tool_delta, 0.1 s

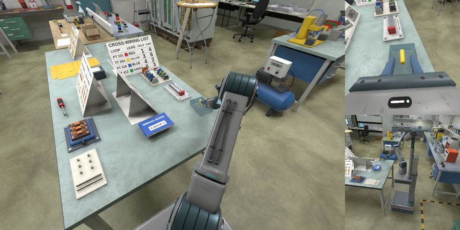R 216 630 817, -37 54 76, 90 0 44, 40. Base. Camera 722, 0 68 73, 100 0 0

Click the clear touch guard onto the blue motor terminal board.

R496500523 B500500500
